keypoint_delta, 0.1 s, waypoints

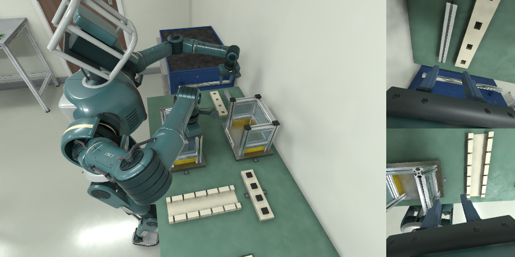R -15 602 502, -1 100 0, 36 0 -93, 43. L 193 726 1076, -5 97 25, -98 0 -20, 50. Base. Camera 857, 0 73 69, 100 0 0

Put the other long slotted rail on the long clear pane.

R500501500501499500500499500 L515541510502501502502499502 B500500500
